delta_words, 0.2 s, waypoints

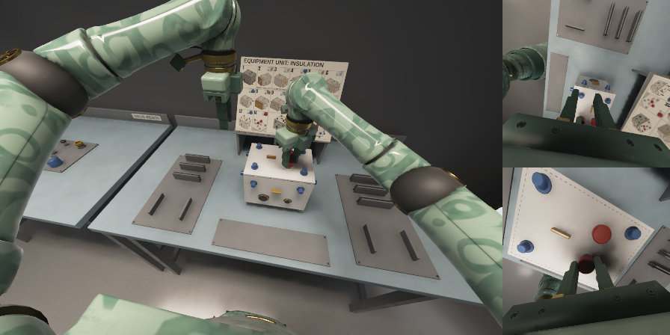R 123 363 386, 0 100 0, 87 0 50, 29. L -66 227 395, -1 100 0, 17 0 99, 28. Base. Camera 573, 0 71 70, 100 0 0

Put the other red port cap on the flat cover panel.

R down 6 away 1 close 29 L right 0 tipaway 0 B500500500
